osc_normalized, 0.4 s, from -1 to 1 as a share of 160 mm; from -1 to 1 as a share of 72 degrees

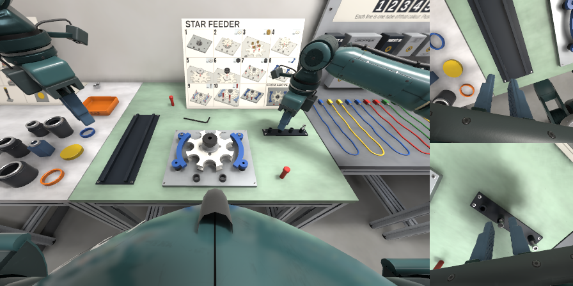R 482 -225 44, 2 2 -100, 76 -65 0, 24. L 373 290 161, -1 -1 -100, -57 -82 1, 22. Base. Head 0 49. Camera 108 0 374, 66 0 -75, 0 -100 0

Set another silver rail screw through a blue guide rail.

[0.000, 0.000, 0.000, 0.000, 0.000, 0.000, 1.00, 0.000, 0.000, 0.000, 0.000, 0.000, 0.000, 0.59, 0.000, 0.000, 0.000, 0.000, 0.000]
